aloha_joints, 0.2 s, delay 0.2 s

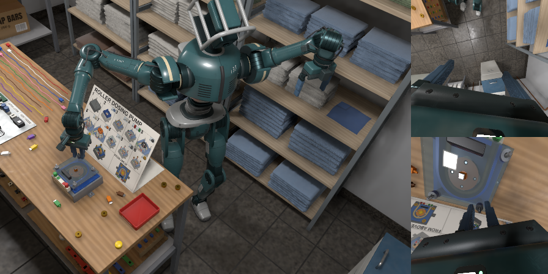R joints 86 136 -108 110 -94 70 9, 87 -600 964, 0 0 -100, -57 -82 0, 24. L joints 142 41 -102 84 128 -115 48, 397 232 1390, 0 0 -100, 0 100 0, 110. Torso joints 493. Base. Camera 1167 -655 2206, -59 36 -72, 40 91 12
[2.470, 0.717, -1.783, 1.470, 2.227, -2.015, 0.833, 1.00, 1.500, 2.366, -1.877, 1.913, -1.646, 1.220, 0.161, 0.22, 0.493, 0.000, 0.000, 0.000]

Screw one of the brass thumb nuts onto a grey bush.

[2.466, 0.717, -1.785, 1.474, 2.225, -2.010, 0.834, 1.00, 1.462, 2.284, -1.697, 1.944, -1.581, 1.351, 0.147, 0.37, 0.495, 0.000, 0.000, 0.000]
